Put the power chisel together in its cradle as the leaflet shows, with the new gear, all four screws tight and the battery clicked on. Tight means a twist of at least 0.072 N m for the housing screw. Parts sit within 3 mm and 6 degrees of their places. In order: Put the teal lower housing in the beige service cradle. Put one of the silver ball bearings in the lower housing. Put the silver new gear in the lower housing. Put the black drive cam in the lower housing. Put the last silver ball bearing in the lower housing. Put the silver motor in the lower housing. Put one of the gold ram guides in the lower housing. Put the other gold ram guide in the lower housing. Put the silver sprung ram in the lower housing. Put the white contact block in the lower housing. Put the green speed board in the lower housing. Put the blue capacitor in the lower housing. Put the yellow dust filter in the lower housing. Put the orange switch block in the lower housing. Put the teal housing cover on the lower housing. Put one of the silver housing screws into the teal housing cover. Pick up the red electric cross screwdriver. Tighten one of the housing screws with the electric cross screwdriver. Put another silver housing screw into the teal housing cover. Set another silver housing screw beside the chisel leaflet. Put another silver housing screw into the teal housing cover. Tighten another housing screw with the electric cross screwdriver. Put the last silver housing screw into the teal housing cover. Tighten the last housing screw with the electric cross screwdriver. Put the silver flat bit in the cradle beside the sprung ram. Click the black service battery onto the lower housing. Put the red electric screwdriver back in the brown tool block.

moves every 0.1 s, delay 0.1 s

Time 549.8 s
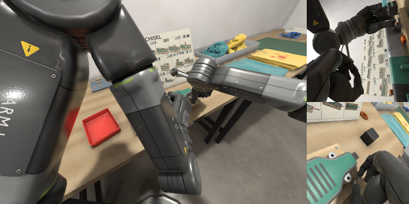C544 R545592344501600500558499582007t518530606i518562607m506543574r490540566l478539559e592543272 L507565317453522586426543448000t517458606i519451607m507456567r490459560l479460555e478498288 E520533

R500506499
R500503499
hold
hold
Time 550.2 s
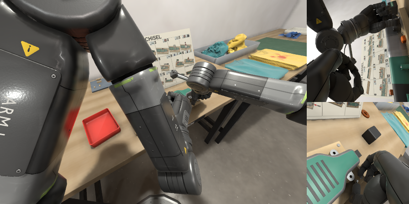C544 R545594344501600500558499582008t517531606i518563608m506544574r490540566l478539559e592544272 L507565317453522586426543448000t517458606i519451607m507456567r490459560l479460555e478498288 E520533

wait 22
R500500499
R501501499
R501502499
R500502499
R499502499
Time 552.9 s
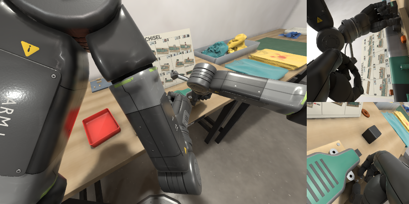C544 R546595344501600500558499582007t517531606i518563607m506544574r490540566l478539559e592545272 L507565317453522586426543448000t517458606i519451607m507456567r490459560l479460555e478498288 E520533

R499502499
hold
hold
R499502499
Rt500500501
Ri499500502
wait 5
Rt501499500
hold
hold
hold
Ri499501502
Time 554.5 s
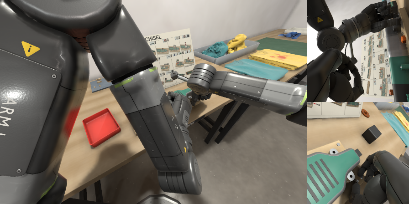C544 R546595344501600501558499581008t517530606i518563608m506544574r490540566l478539559e592545272 L507565317453522586426543448000t517458606i519451607m507456567r490459560l479460555e478498289 E520533

hold
hold
hold
Rt499500500
Ri499502502
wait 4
R498503498
R497503498
R497504498
R498506498
hold
hold
hold
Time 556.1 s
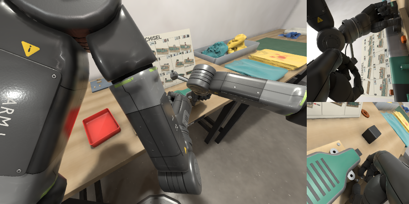C544 R545595344501600501558498581008t517530606i518564607m506544574r490540566l478539559e592545273 L507565317453522586426543448000t517458606i519451607m507456567r490459560l479460555e478498289 E520533

Rt501502500i500499502
Rt500505500i500496501
Ri500495500
hold
Ri500496501
Ri500496501
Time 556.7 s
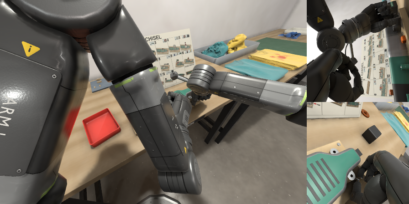C544 R545595344501600501558498581002t517535606i518560607m506544574r490540566l478539559e592545273 L507565317453522586426543448000t517458606i519451607m507456567r490459560l479460555e478498289 E520533

Rt500501501
Rt500502501i500496501
Rt500503500i500496501
R498503498t501498500i500501501
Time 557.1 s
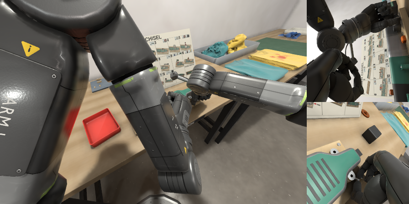C544 R545595344501600501558498581000t517536606i518557607m506544574r490540566l478539559e592545273 L507565317453522586426543448000t517458606i519451607m507456567r490459560l479460555e478498289 E520533

R499500498t501500499i500499499m500500499r500500499
R499496498m500500497r500500497l500500497
R500492497t500502499 L499499499
R500488497i500498500m500500497r500500497
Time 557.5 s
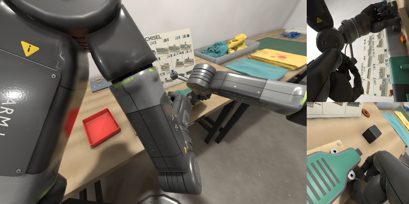C544 R545594343501600500558499582000t518536606i519557607m506544572r490540564l478540558e592544272 L507565317453522586426543448000t517458606i519451607m507456567r490459560l479460555e478498288 E520533

R501488497m500500497r500500497l501501498
R501491498r500501498
hold
R500498499
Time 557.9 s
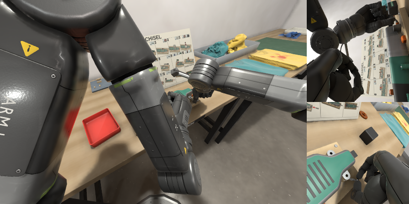C544 R546591343501600500558499582000t518537606i519556607m506544569r490541561l479540555e593543272 L506565317453522586426543448000t517458606i519451607m507456567r490459560l479460555e478498288 E520533

Rt500501500
hold
hold
hold
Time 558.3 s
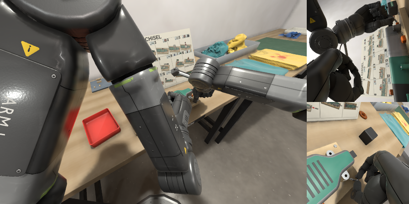C544 R546590342501600500558499582000t518537606i519556607m506544569r490541561l479541555e593543272 L506565317453522586426543448000t517458606i519451607m507456567r490459560l479460555e478498288 E520533

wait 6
Rl500499500
hold
hold
hold
hold
Ri500498499
hold
hold
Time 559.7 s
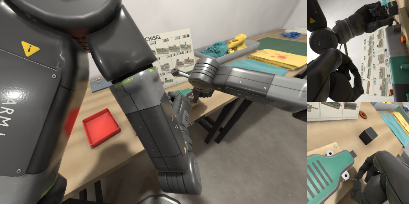C544 R546591342501600500558499582000t518536606i519556607m506544569r490541561l479540555e593543272 L506565317453522586426543448000t517458606i519451607m507456567r490459560l479460555e478498288 E520533

hold
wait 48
R501495498
R503490497501500501500
R504489497502504504500
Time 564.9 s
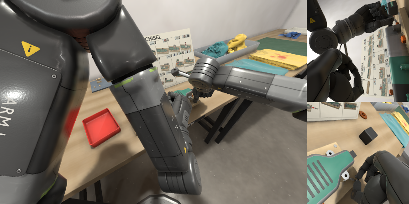C544 R546590342501600500558499582000t518536606i519556607m506544569r490541561l479540555e594542271 L506565317453522586426543448000t517458606i519451607m507456567r490459560l479460555e478498288 E520533

R504492496503509509500
R503494496504514514500
R503494497505519518500
R502494497505521519500
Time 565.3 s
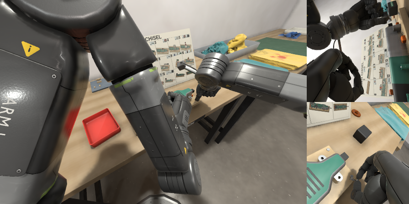C544 R547586341486599506569505572000t518536606i519556607m506544569r490541561l479540555e598544268 L506565317453522586426543448000t517458606i519451607m507456567r490459560l479460555e478498288 E520533

R502494497504521520500
R501494497503521521500
R500495497502521521500
R499495497501521521500
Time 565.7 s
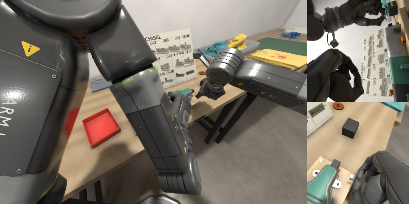C544 R547584341462590519584525549000t518536606i519556607m506544569r490541561l479540555e602548266 L506565317453522586426543448000t517458606i519451607m507456567r490459560l479460555e478498288 E520533

R499495497500521521500
R499496497499520521500
R499497497498520522500
R499497497497521522500
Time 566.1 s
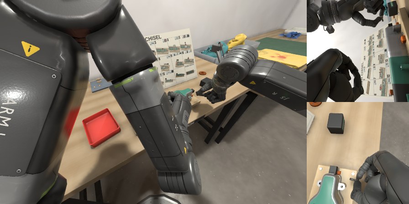C544 R546582341444576533583551523000t518536606i519556607m506544569r490541561l479540555e605553263 L506565317453522586426543448000t517458606i519451607m507456567r490459560l479460555e478498288 E520533

R498498498497520521500
R498497498496520521500
R497497498494520522500
R498497499493520522500
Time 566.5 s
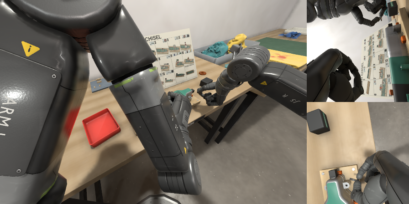C544 R545580341435559548566575497000t518536606i519556607m506544569r490541561l479540555e607558261 L506565317453522586426543448000t517458606i519451607m507456567r490459560l479460555e478498288 E520533

R497497500493519521500
R497497499492518521500
R497497499491518522500
R497497499490518522500
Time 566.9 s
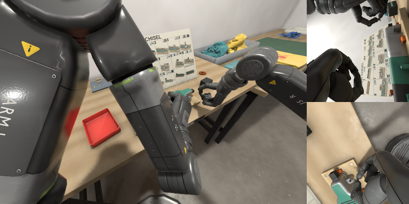C544 R545579342434545560535589473000t518536606i519556607m506544569r490541561l479540555e608563260 L506565317453522586426543448000t517458606i519451607m507456567r490459560l479460555e478498288 E520533

R496497500490517521500
R495497500489516521500
R496499500488516521500
R496498500487516521500
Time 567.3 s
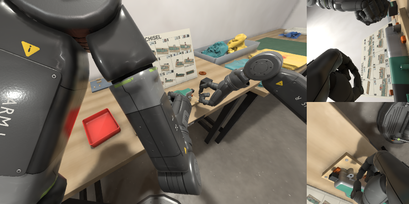C544 R544578342438535570498589454000t518536606i519556607m506544569r490541561l479540555e608568258 L506565317453522586426543448000t517458606i519451607m507456567r490459560l479460555e478498288 E520533

R496498500486516521500
R496498501485515521500
R495498501485514521500
R495499501484513521500
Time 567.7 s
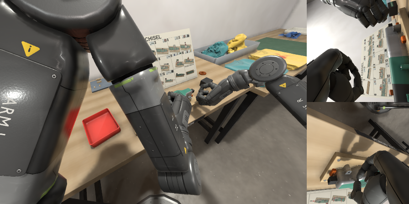C544 R543578343444533576461571441000t518536606i519556607m506544569r490541561l479540555e608573258 L506565317453522586426543448000t517458606i519451607m507456567r490459560l479460555e478498288 E520533

R495498501483513520500
R495498501482512520500
R495498502482512520500
R495500502481511520500
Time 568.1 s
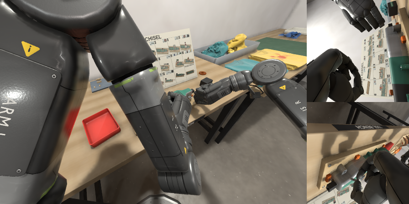C544 R542578344448537577433539436000t518536606i519556607m506544569r490541561l479540555e607578257 L506565317453522586426543448000t517458606i519451607m507456567r490459560l479460555e478498288 E520533

R495500502481510519500
R495502502480509519500
R495502502481509518500
R495503502485507514500
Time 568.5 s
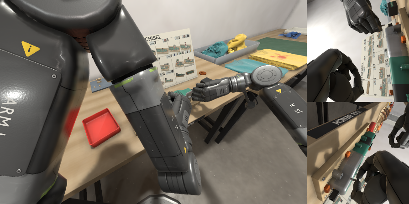C544 R540579345448545573419500442000t518536606i519556607m506544569r490541561l479540555e605582257 L506565317453522586426543448000t517458606i519451607m507456567r490459560l479460555e478498288 E520533

R495503502489504510500
R496503503495502505500
R496504504
hold
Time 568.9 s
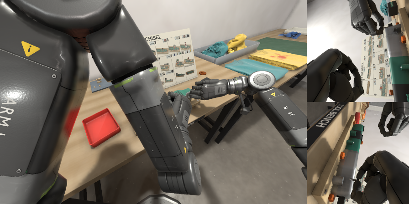C544 R539581346446548569417482448000t518536606i519556607m506544569r490541561l479540555e603584258 L506565317453522586426543448000t517458606i519451607m507456567r490459560l479460555e478498288 E520533

R498501500
hold
hold
hold
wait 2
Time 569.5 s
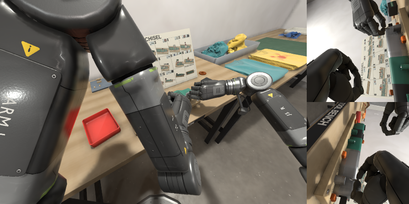C544 R538582346446548570417483448000t518536606i519556607m506544569r490541561l479540555e603584258 L506565317453522586426543448000t517458606i519451607m507456567r490459560l479460555e478498288 E520533

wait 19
R499499501500500498500
R498500502501500495500
R497502502502500494500
R497503501502500494500
R498503501
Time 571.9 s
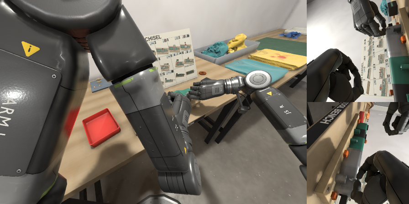C544 R538583347450550571416490447000t518536606i519556607m506544569r490541561l479540555e603583259 L506565317453522586426543448000t517458606i519451607m507456567r490459560l479460555e478498288 E520533

R498502500
R498501500
hold
hold
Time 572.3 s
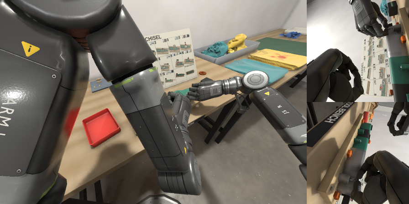C544 R537584348450550571416491447000t518536606i519556607m506544569r490541561l479540555e602583259 L506565317453522586426543448000t517458606i519450607m507456567r490459560l478460555e478498288 E520533

Ri500499500
Rt500502499
hold
hold
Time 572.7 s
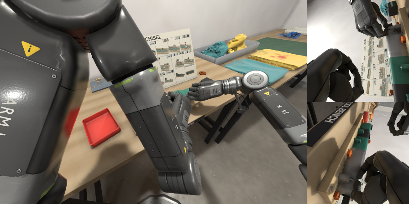C544 R537584348450551571416491447000t518537606i519555607m506544569r490541561l479540555e602583259 L506565317453522586426543448000t517458606i519450607m507456567r490459560l479460555e478498288 E520533

R498498499
hold
hold
Ll500500499
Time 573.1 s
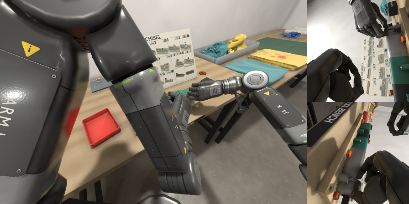C544 R537583347450551571416491447000t518538605i519555607m506544569r490541561l479540555e602582259 L506565317453522586426543448000t517458606i519450607m507456568r490459560l478460555e478498288 E520533

Rt500501500 Lr500499500
Rt500501501i500498501m500500506r500499505l500499504
Rt500503501i501496500
Rt500503501
Rt500504501i500498500
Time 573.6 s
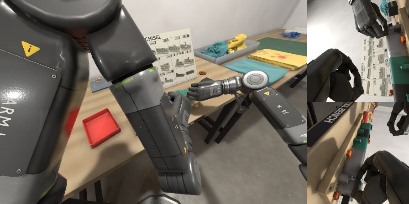C544 R537583348450551571416491447000t518540606i519552608m506544574r490540566l479539559e602582259 L506565317453522586426543448000t517458606i519450607m507456568r490458560l478460554e478498288 E520533

Rt500501499i500498499m500500499r500500499l500501500
Rt500501498i500497498m500500497r500501498l500501498
Rt500502498r500500497
Rt500502499m500500497r500500497l500500498
Rm500500498r500500498
Rm500500498l500500499
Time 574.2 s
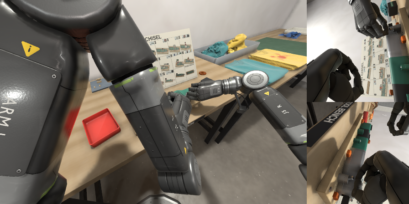C544 R537583348450551571416491447000t517540606i519552608m507544570r490540562l479539557e602582259 L506565317453522586426543448000t517458606i519450607m507456568r490458560l478460554e478498288 E520533

Rr500501499
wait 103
R506494492 L498498500496498500500e488500507
R513489485499502499500t500499500i500501500m500500501r500500501 L496498501491496500500t501494496i501505496l501500501
R522487483497507499500t500492500i499509500m500500502r500500502l500500502 L494499502486495500500t502488493i502510493l501500500
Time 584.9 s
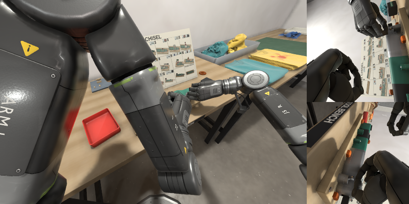C544 R539582345451551571415491448000t517540606i519552608m507544569r490541562l479540556e605582256 L506564317451525584427541445000t517458606i519450607m507456568r490458560l478460554e474497290 E520533

R527489486495511498500t500488501i498514500m500499504r500498503l500499502 L494500502484494501500t503485490i503513490m500500499r500500499l500499499e474494507
R530493488493515498500t500488502i498513500r500499503l500499502 L494502501482494501500m500500498r500500498
R529496489492516498500m500500502r500500503l500500502 L495502500482495500500t502490494i502509494
R529500490491516498500t500497499 L494502500481496499500
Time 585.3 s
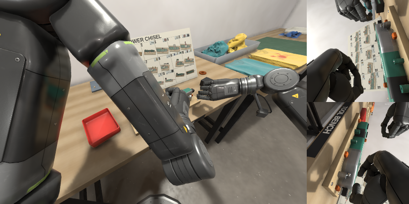C544 R551579340465558574407490464011t517528607i517566608m507543573r490540565l479539558e614579248 L504566317445543572431526432000t518457606i520451607m507456566r490458559l479459553e462496294 E520533

R529500491492516497500m500500501r500500501 L494501501481497499500
R528499491492516497500t500500499 L493500501482498499500i502508494m500500501r500500501
R529497490492516498500 L493499501482498498500t502491495i502508495
R529498490492516498500 L493499501481499497500
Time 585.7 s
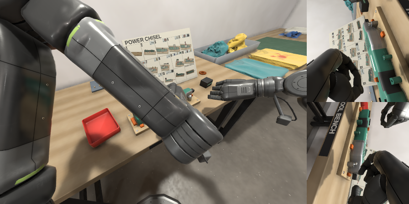C544 R565579336484567572401490487013t517527606i517567608m507543574r490540566l479539560e621574239 L502567317443561555435507425000t517457606i520451607m507456566r490458559l478459553e449497297 E520533

R529499491492516497500 L493499501481500497500l500501501
R528499491492515497500 L493499503482500496500t501493496i501506496
R529498490492516497500 L492498503482501495500m500500501r500500501
R528498491492516498500 L491497504483502493500
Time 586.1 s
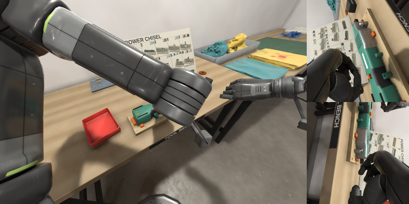C544 R578580333502576565401494511013t517527607i517567608m507543574r490540566l479539560e625569233 L499568317446576536435490425000t518457606i521451607m507456567r490458559l478460554e436502301 E520533

R527497492492515498500 L490495504483502492500t501494496i499505497
R521498494494512498500 L488495506484502491500
R514498496496508498500 L486495508485503490500l501500501
R507499498498504499500 L484494510486504488500m500501501r500501501
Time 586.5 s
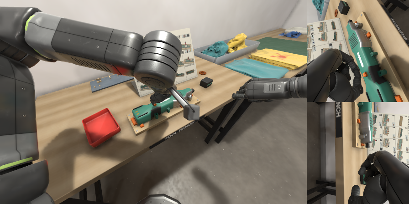C544 R589580329517581556405498531013t517527607i517567608m507543574r490540566l479539560e627565229 L496567319457588518431481431000t517457606i520451607m507456567r490458560l478460554e419510303 E520533

L482493511487504487500
L478490512488503486500
L474488512490503485500
L470486514494503483500
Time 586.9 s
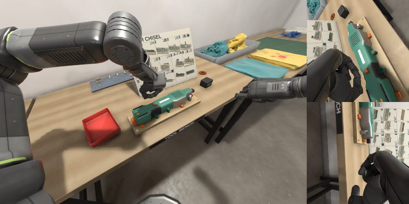C544 R591580329518582555405499533013t517527607i517567608m507543574r490540566l479539560e627565229 L489564323476597503424483438000t516457606i520451607m507457568r490459561l479460555e401522299 E520533

L467486514496503482500
L472489512498501486500
L480494508500500491500
R501499499 L491497504500500496500
